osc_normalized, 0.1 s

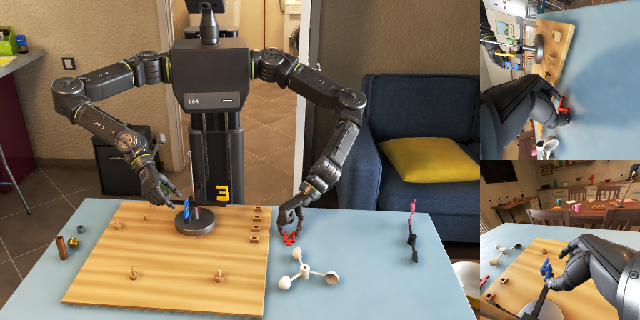R 591 -89 151, 10 71 -70, 99 -13 0, 29, tips 13 11 105, 13 67 105, 5 37 63, -8 34 56, -18 32 50. L 563 224 11, 56 -7 -82, 13 99 0, 17, tips 12 -19 104, 12 -60 105, 6 -38 54, -8 -36 48, -18 -34 44. Base. Camera 1603 70 797, -88 1 -47, 3 100 -2

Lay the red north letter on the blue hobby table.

[0.002, 0.027, -0.048, 0.000, 0.000, 0.000, 0.35, 0.000, 0.019, 0.000, 0.000, -0.020, 0.000, 0.000, 0.000, 0.000, 0.000, 0.000, 0.000, 0.000, 0.000, 0.000, 0.000, 0.000, 0.000, 0.000, 0.000, 0.000, 0.53, -0.001, 0.008, 0.000, -0.001, -0.010, 0.000, 0.000, 0.000, 0.000, 0.000, 0.000, 0.000, 0.000, 0.000, 0.000, 0.000, 0.000, 0.000]
